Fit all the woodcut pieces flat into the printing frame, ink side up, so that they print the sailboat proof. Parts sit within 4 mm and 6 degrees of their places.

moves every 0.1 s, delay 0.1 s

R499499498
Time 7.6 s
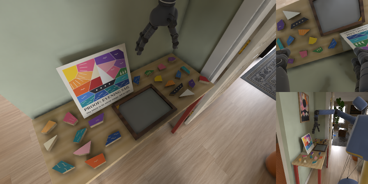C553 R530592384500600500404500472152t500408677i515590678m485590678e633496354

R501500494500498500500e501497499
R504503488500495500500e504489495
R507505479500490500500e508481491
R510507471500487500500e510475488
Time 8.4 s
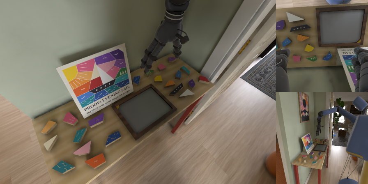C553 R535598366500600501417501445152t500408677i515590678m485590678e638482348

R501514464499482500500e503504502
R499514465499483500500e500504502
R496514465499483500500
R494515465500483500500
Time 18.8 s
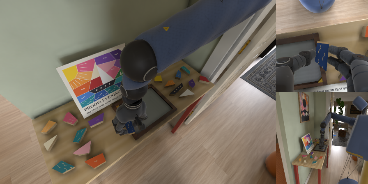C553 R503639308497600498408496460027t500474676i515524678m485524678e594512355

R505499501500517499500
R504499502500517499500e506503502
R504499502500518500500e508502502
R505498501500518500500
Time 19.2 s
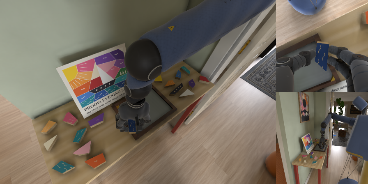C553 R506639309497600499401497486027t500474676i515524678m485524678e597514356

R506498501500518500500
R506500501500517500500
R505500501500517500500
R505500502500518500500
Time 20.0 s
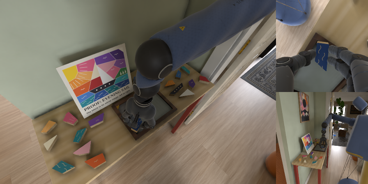C553 R511640311496600500408496540027t500474676i515524678m485524678e604517358

R505501501500518499500
R505502502501517500500
R505504501501516500500e506506502
R505506500500515500500e505506502
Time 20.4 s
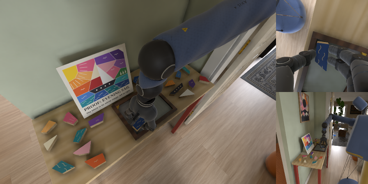C553 R514641313496600502423496563027t500474676i515524678m485524678e606520359

R502509500500511500500
R500512500500506500500
R499509499
hold
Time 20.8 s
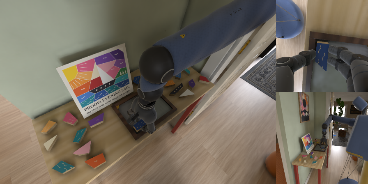C553 R515645313497600502432497574027t500474676i515524678m485524678e606523360

hold
R501500498
R501501498
R501503498
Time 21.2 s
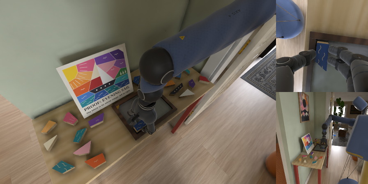C553 R515646313497600502432496573027t500474676i515524678m485524678e606524360

R501504499
R500505499
R499504498
hold
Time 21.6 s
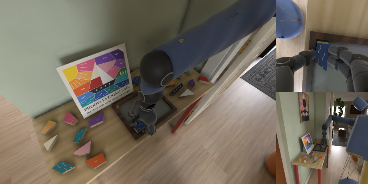C553 R516648313497600502432497573027t500474676i515524678m485524678e606526360

R499500497
hold
R499500497
hold
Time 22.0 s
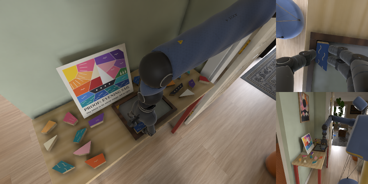C553 R516648312497600502432497573027t500475676i515524678m485524678e606526360

hold
R500500498
hold
Rt500505498i500495498m500496499
Rt500502500i500498500m500499500
Rt500499500i500501500m500501500
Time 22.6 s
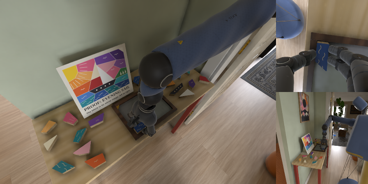C553 R516648312497600502432497573027t500475676i515524678m485525678e606526360

Rt500497500i500502500m500502500
Rt500496500i500503500m500503500
Rt500495501i500504500m500503500
Rt500495501
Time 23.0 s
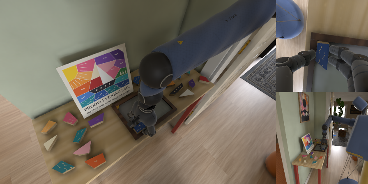C553 R516649312497600502432497573032t500473676i515527679m485528678e606526360

Rt500495501
Rt500495501
hold
Rt500496501
hold
Rt500496501
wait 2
R500491499
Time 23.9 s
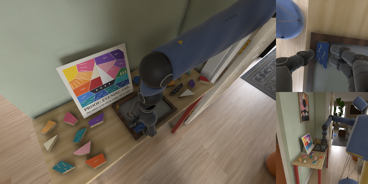C553 R516648312497600502432497573038t500469676i515530679m485529678e606526360

R501482501e509497501
R506477509500496500500t500501500m500501500e515479498
R513478519500491500500e523468496
R520483530500488500500e536477499
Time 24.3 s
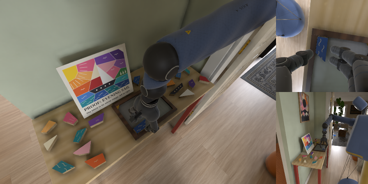C553 R518641315497600502429496570040t500467677i515530679m485530678e609521360

R526491537500486499500e542491501
R527497538500485499500e541497501
R527500536500485499500e539499500
R526499534500485499500e537498499
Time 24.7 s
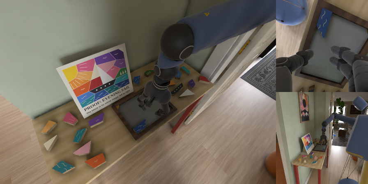C553 R529638331497600501415497553040t500468677i515530679m485530678e626514360

R527499534500485499500e536498497
R527498534501485499500e534497497
R528497536501485500500e533497496
R527497537500485500500e530497495
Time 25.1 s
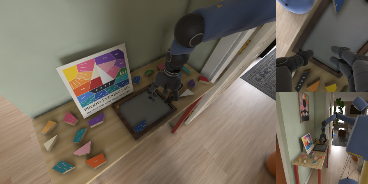C553 R541638347497600500405497532040t500468677i515530679m485530678e641513359

R527499536500485499500e526499495
R527498537501485499500e524498495
R525497536501485499500e522498495
R526498535501485499500e519498495
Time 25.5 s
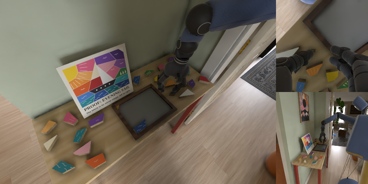C553 R553638364498600499400498509040t500468677i515530679m485530678e654511357

R527498535501486499500e519498495
R527497534501486499500e517498495
R525499531501487499500e517507497
R518499523501489500500e513509499
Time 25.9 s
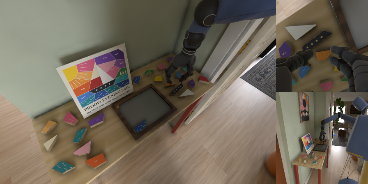C553 R565637380499600499401499487040t500468677i515530679m485530678e662510354

R512500516501492500500
R505499508
hold
R499498499500500499500
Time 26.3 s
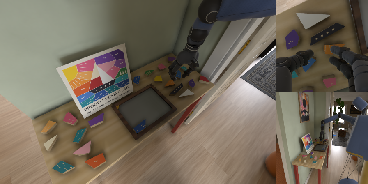C553 R570638387499600499403498477040t500468677i515530679m485530678e666512354

hold
hold
hold
Re496491499
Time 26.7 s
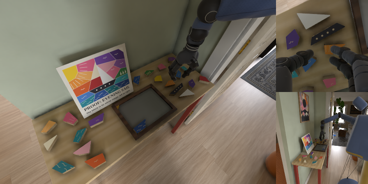C553 R570638387499600499403499477040t500468677i515530679m485530678e666512354

Re491481497
Re489477496
Re488477496
Re487478496
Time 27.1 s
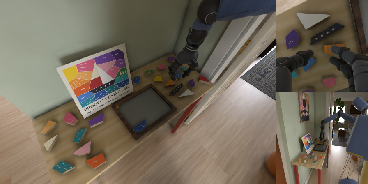C553 R570638387499600499403499477040t500468677i515530679m485530678e662504353

Re488481496
hold
hold
hold
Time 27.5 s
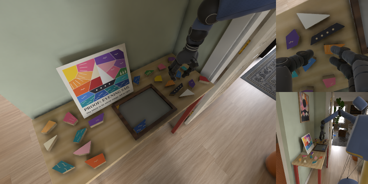C553 R570638387499600499403499477040t500468677i515530679m485530678e657496351

R504498505500497500500e506509502
R508498512501494500500e513517503
R514499520501492500500e518524504
R519499526500490500500e520529504
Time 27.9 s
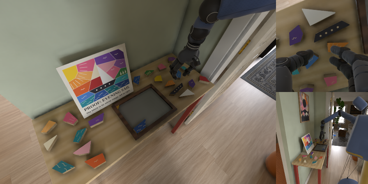C553 R572637390499600500404499471040t500468677i515530679m485530678e661499351

R522499529500488500500e517525503
R522498530501487499500e508513502
R521497531501487499500e504508502
R522499530501487499500e507516502
